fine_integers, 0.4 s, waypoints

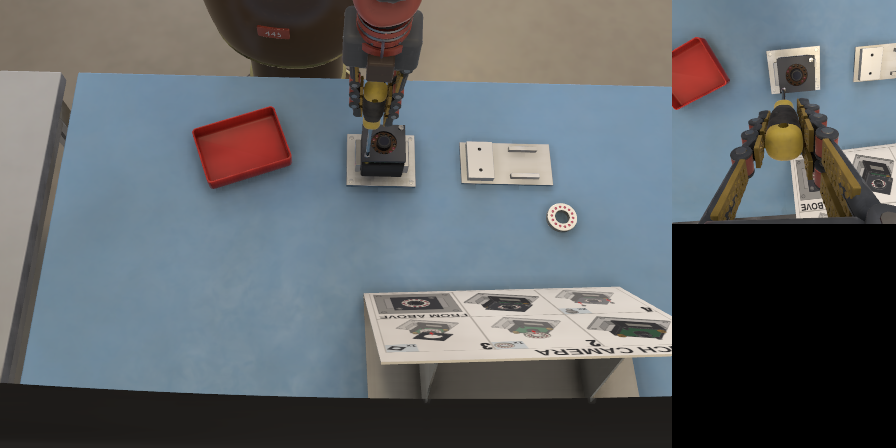R 450 203 233, 0 0 -100, -6 100 0, 30. Base. Camera 934 202 1029, -35 -3 -94, -13 99 1
44979,20268,23309,-993,31351,58,3022,0,0,0

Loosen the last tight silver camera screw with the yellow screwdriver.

44863,20148,23151,-16036,27021,31,0,25,-14,0
